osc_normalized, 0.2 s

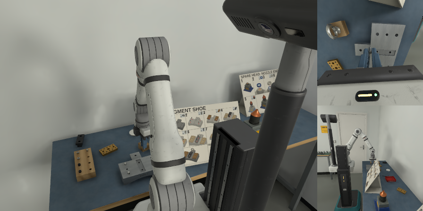R 10 -445 121, 0 -1 -100, -16 99 -1, 8. Base. Camera 242 382 806, -31 -82 -47, -93 36 0

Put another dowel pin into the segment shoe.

[-0.127, 0.085, -0.063, 0.006, -0.002, -0.126, 0.99, 0.000, 0.000, 0.000]
